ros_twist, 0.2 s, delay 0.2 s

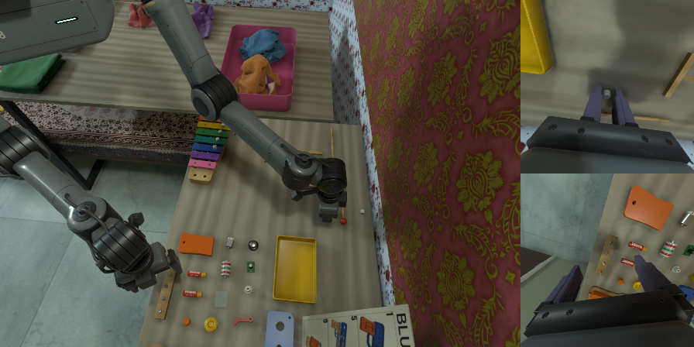R 533 31 905, 0 0 -100, 0 100 0, 94. L 529 517 814, 7 12 -99, -84 54 0, 22. Base. Camera 799 183 1618, -50 22 -84, 41 91 0

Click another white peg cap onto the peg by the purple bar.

right_twist: {linear: {x: 0.000, y: 0.000, z: 0.000}, angular: {x: 0.00, y: 0.00, z: 0.00}}
right_gripper: {position: 0.094}
left_twist: {linear: {x: 0.000, y: 0.000, z: 0.000}, angular: {x: 0.00, y: 0.00, z: 0.00}}
left_gripper: {position: 0.000}
cmd_vel: {linear: {x: 0.000, y: 0.000}, angular: {z: 0.00}}
